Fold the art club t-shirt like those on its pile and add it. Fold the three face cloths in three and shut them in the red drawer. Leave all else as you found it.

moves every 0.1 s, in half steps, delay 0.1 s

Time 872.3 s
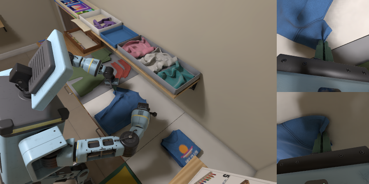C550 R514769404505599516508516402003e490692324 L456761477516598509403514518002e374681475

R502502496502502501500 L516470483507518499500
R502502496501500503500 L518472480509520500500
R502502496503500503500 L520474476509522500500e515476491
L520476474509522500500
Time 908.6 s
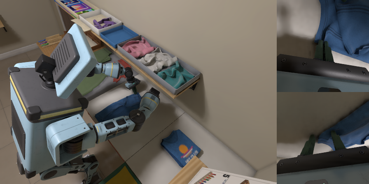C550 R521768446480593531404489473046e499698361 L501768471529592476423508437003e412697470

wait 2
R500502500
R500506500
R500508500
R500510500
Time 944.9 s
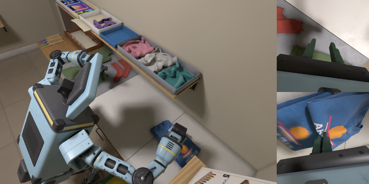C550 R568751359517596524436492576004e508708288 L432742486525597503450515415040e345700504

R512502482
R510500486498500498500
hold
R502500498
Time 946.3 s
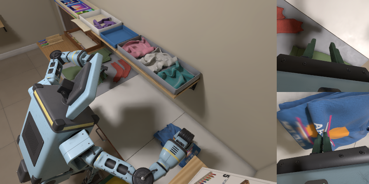C550 R576753349516597520436495577004e508709288 L432742486525597503450515415040e345700504

R523504473496502500500e502496504
R521506473496502500500
R523502475
R523502473496500498500
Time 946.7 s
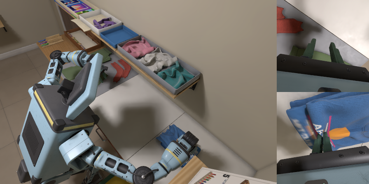C550 R581754343517597517437497577004e509708289 L432742486525597503450515415040e345700504

R521504473494500498500
R521506473494502498500
R523506475496502498500
R518504480496500498500
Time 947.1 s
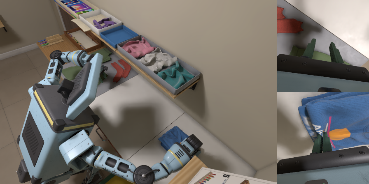C550 R585755337518597514437500578004e509708290 L432742486525597503450515415040e345700504

R512502486
R506502492
hold
hold
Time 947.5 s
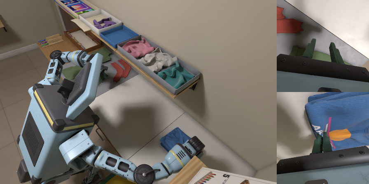C550 R588755334518597513437502577004e510708291 L432742486525597503450515415040e345700504

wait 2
R502500498
R502500496
hold
R500502498498500498514
R500502498498500498507
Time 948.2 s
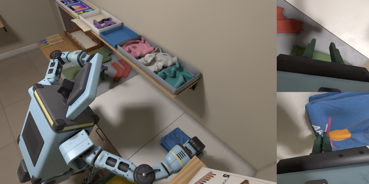C550 R588755334518597513437502577004e510708291 L432742486525597503450515415040e345700504

R502502496498502498512
R504502496
R504500496496500498512
R504500496496500498500
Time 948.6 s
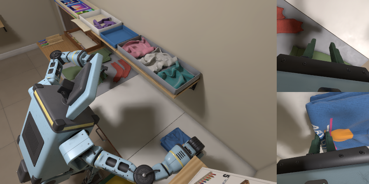C550 R588755333520597512437504578016e510708291 L432742486525597503450515415040e345700504

R504498496496500498507
R504498494496500496500
R504498494496500496507
R504498494496502498500
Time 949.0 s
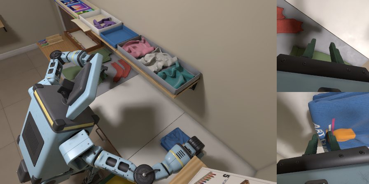C550 R589755332522597509437507578030e510708291 L432742486525597503450515415040e345700504

R504496496496502496500
R504492496494500494500
R502486496492500494500
R500482498492502494500
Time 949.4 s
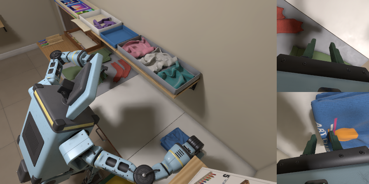C550 R590754331525597505438512578037e509708291 L432742486525597503450515415040e345700504

R498478500492502494500
R498478498492500494500
R498476498492500494500
R496478498492502494500
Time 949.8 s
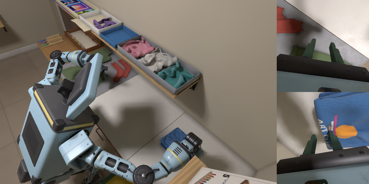C550 R590750331530596499440520577037e509707290 L432742486525597503450515415040e345700504

R494482500492502494500
R486486506
R478488511502500500500
R470490517e492494484
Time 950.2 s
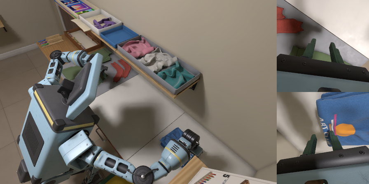C550 R588746331533594494441526577037e509706289 L432742486525597503450515415040e345700504

R459490523502500502500e492492484
R449490531502498502500
R443490535504500502500
R441492537
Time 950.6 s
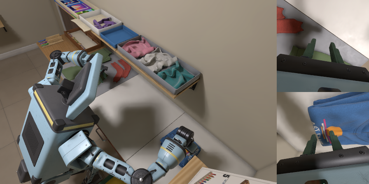C550 R580743336533594496440524577037e507705286 L432742486525597503450515415040e345700504

R443494535502500502500
R443494535502498502500
R441494537504498502500
R441496535506500504500
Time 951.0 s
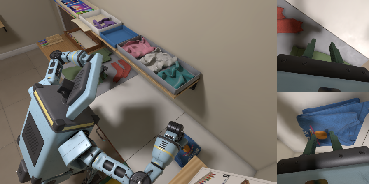C550 R567742344532595498440522577037e506705283 L432742486525597503450515415040e345700504

R441498535506500504500
R441498535506498504500e496494496 Le500500498
R441498535506498504500
R441498535508498504500
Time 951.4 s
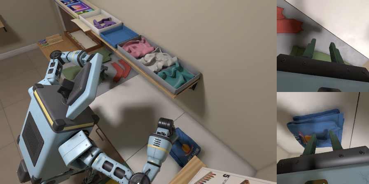C550 R554741351530595502439518578037e505705282 L432742486525597503450515415040e345700504

R439500535508498506500
R441498535506500506500
R443498535506500504500
R441498535508498504500
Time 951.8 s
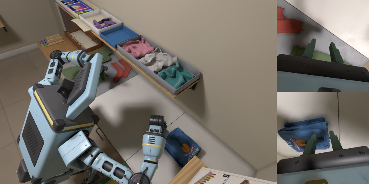C550 R541740359527596507438512578037e505705283 L432742486525597503450515415040e345700504

R439498535508498504500
R441498533506498504500e504490512
R445500531506498504500
R451500527506500504500
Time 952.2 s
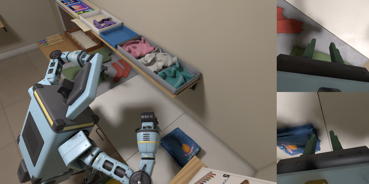C550 R528740366525596512437506578037e506704284 L432742486525597503450515415040e345700504

R453502525504500504500
R459500523504500502500
R465498521504498502500
R472498517
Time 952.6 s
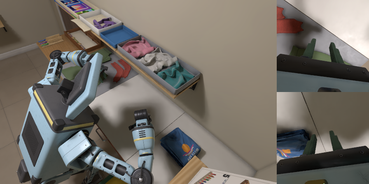C550 R518740372523596516437502578037e508703287 L432742486525597503450515415040e345700504

R478500515502500502500
R488502510
R496500502
hold
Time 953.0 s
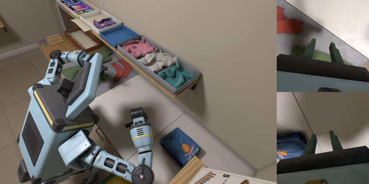C550 R514740375521596517437500578037e509702290 L432742486525597503450515415040e345700504

R500500500
R498500502500500500506 L500500498500498500500
R488502512 L498500492498492500500
R475502521e507488522 L498500484498482498500
